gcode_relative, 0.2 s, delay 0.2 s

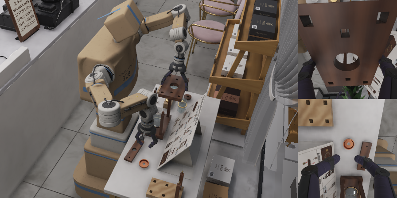R 317 -351 191, 0 0 -100, -100 3 0, 30, tips 0 -23 146, 0 23 147. L 354 48 279, 1 -25 -97, 100 0 0, 126, tips 0 71 146, 0 -72 147. Base. Camera 611 -1435 1483, -20 72 -66, 95 31 5

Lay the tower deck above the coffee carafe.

T1 G91 G1 X0.0 Y-0.4 Z-0.1 A0.0 B0.0 C0.0 S29.7
T2 G91 G1 X-20.8 Y-25.7 Z-14.8 A0.0 B0.1 C-0.3 S111.2
